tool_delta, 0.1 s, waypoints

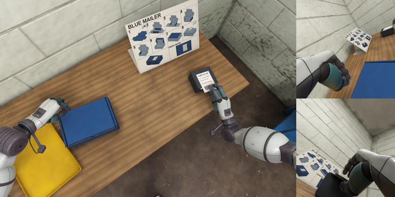R 340 900 364, -32 26 91, -9 -97 24, 23, tips 22 37 153, 30 81 154, 6 80 154. L -387 794 222, 11 95 29, -36 31 -88, 0, tips 21 -54 152, 31 -65 154, 6 -61 153. Base. Camera 978, 0 94 33, 100 0 0

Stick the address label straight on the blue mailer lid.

R501499502501501500496t500505499i500496499m500497499 L500499501500500499501t503479491i497515494m501504498 B500500500
